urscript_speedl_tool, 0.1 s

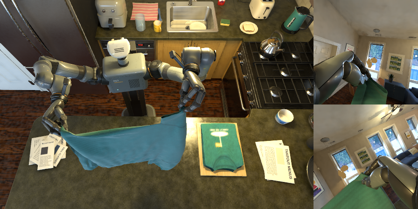R -365 689 238, 63 26 -74, -66 -32 -68, 0, tips 16 42 123, 24 49 125, 6 46 124, -14 43 56. L 84 603 302, -48 42 -78, -57 53 63, 0, tips 9 -41 122, 23 -42 122, 6 -59 125, -13 -50 119. Base. Camera 1459, -1 89 46, 100 1 0

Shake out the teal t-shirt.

speedl(in_tool([-0.173, -0.107, -0.012, 0.00, 0.00, 0.00]), a=5) # right
rq_move(255) # right
set_thumb([0.000, 0.000, 0.000]) # right
set_index([0.000, 0.000, 0.000]) # right
set_middle([0.000, 0.000, 0.000]) # right
set_ring([0.000, 0.000, 0.000]) # right
speedl(in_tool([-0.133, 0.146, 0.033, 0.00, 0.00, 0.00]), a=5) # left
rq_move(255) # left
set_thumb([0.000, 0.000, 0.000]) # left
set_index([0.000, 0.000, 0.000]) # left
set_middle([0.000, 0.000, 0.000]) # left
set_ring([0.000, 0.000, 0.000]) # left
set_base([0.000, 0.000, 0.00])
